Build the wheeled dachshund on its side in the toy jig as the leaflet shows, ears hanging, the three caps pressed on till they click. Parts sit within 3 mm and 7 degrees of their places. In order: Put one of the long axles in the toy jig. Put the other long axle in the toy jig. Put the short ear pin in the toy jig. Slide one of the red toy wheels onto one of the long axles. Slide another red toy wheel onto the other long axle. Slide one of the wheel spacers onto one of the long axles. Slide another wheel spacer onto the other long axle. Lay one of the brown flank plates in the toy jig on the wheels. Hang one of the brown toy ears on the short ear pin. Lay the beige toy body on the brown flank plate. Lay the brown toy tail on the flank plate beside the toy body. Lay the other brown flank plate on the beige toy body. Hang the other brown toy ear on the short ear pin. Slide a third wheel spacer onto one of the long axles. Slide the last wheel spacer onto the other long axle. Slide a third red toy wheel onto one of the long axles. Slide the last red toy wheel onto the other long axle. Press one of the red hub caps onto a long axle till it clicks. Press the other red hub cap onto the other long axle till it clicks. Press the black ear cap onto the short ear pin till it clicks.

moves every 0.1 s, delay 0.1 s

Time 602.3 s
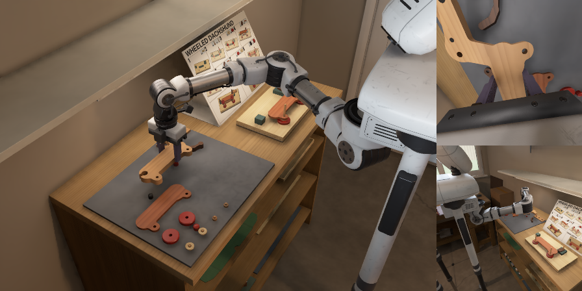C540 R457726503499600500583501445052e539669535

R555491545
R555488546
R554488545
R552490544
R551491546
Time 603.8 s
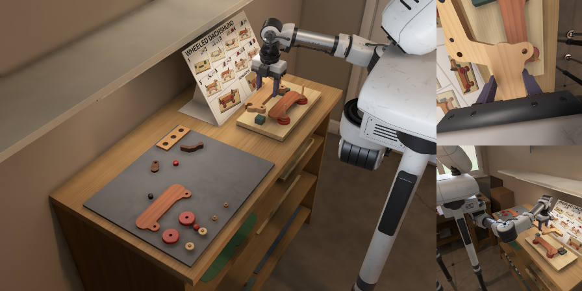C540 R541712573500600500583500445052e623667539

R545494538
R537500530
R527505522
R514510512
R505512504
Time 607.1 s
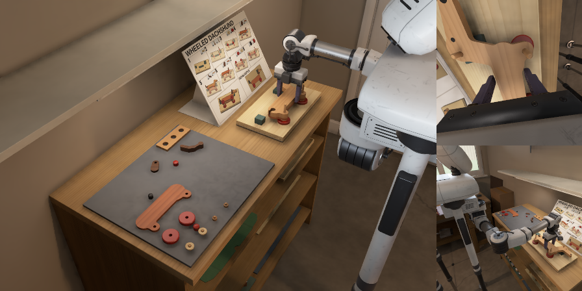C540 R558730587500600500583500445062e632677535

R500488499
R499476498
R495468496
R485469491500502500500
R475477485499504500500
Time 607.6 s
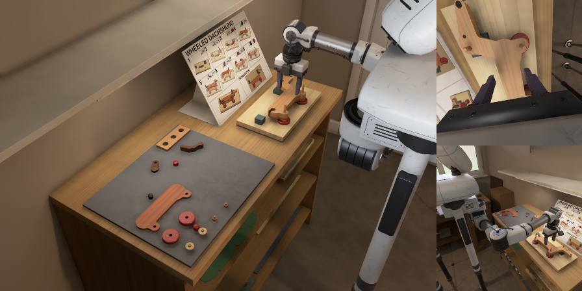C540 R557720586500600500583500445062e632673535

R465488479499509500500
R459496474500515500464
R459503472500519500500
R461506473500520500500
R461506475500520500500
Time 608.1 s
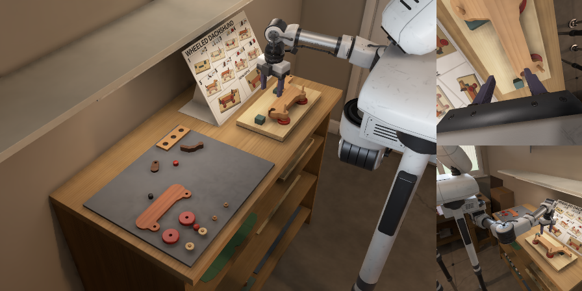C540 R536717573500600500566500425062e620668540

R460506476500519500500
R460507475500519500500
R461507475500520501500e470502509
R461507475500520501500
R461507475500520501500
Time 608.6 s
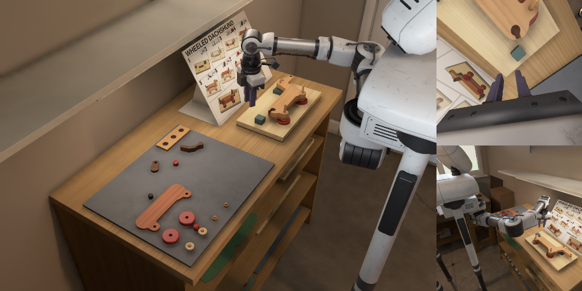C540 R518720562500600500540500408026e608667544

R460506474500520500500
R460505473500520500500
R460503473500519500500
R461503474500519500500
R461502475500520501500
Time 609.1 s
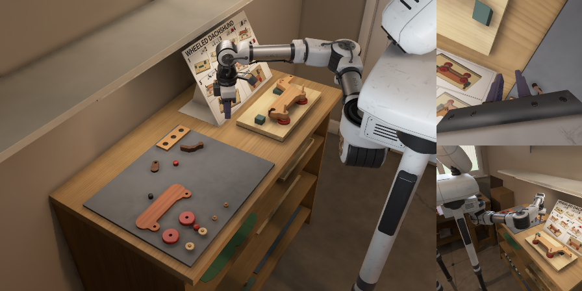C540 R498722549501600500507500400026e590666547

R461503475500520501500
R460504474500520500500
R459506471500519500500
R456507470500515500500
R456510472500511501500
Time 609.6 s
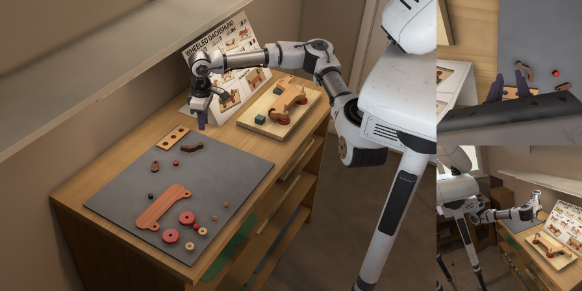C540 R477724536500600500472500404026e569665546

R462513478
R473515484
R487516492
R496516497500500500500
R500512500
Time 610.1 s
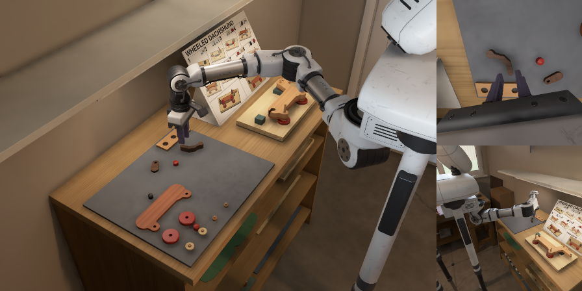C540 R463732527500600500466500406026e552669542

R501507500
hold
hold
R500500500
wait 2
R500503499
R501507499500501500500
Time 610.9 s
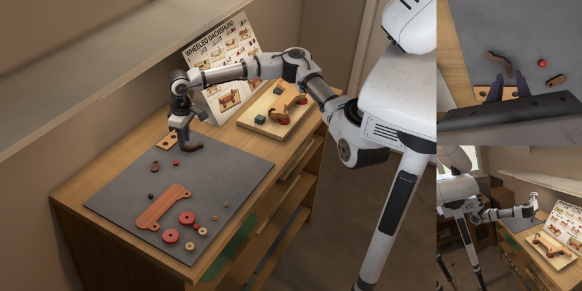C540 R463734527500600500466500406026e553670542

R501510499
R501510499
R500510499
R500511500
R500508500
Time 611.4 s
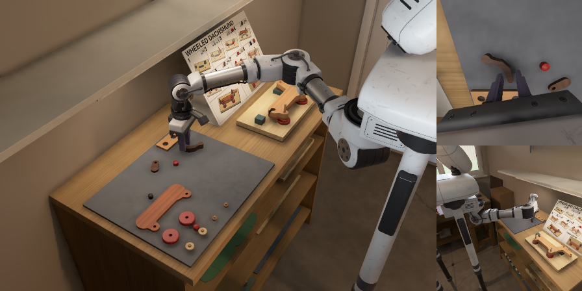C540 R464739527500600500465500406026e553672542

R500505500
hold
hold
R500500500500500500474
hold
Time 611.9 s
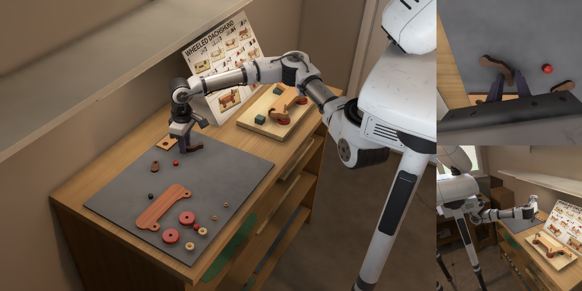C540 R464741527500600500465500406026e552673542

hold
hold
hold
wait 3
R500497500500500501500
R499494500499500502500
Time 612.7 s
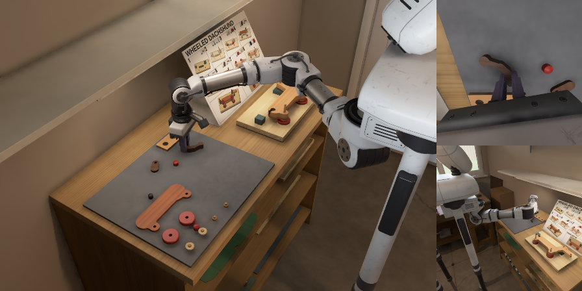C540 R464741527500600500465500406012e552673542

R499489499498500502500
R500484499498500502500
R507478503498501502500
R518474509498501502500
R536476520498500502500e541492511
